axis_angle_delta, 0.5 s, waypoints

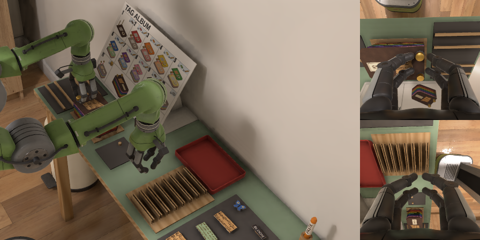R 475 -203 159, 0 0 -100, -100 -7 0, 8, tips 19 -12 146, 18 12 146, -18 12 147, -18 -12 147. L 475 221 78, -1 0 -100, -2 100 0, 24, tips 18 21 147, 18 -20 147, -18 -20 146, -18 20 146. Base. Camera -11 -1001 1239, 43 58 -70, 84 -53 8

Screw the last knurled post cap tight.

right position: 0.0 0.0 0.0; rotation: 0.85 0.52 0.00 0.1; thumb: 0.0 0.0 0.0; index: 0.0 0.0 0.0; middle: 0.0 0.0 0.0; ring: 0.0 0.0 0.0
left position: -1.0 1.5 0.0; rotation: 0.00 0.00 1.00 63.7; gripper: 2.4; thumb: 0.0 0.0 0.0; index: 0.0 0.0 0.0; middle: 0.0 0.1 0.0; ring: 0.0 0.0 0.0
base: 0.0 0.0 0.0
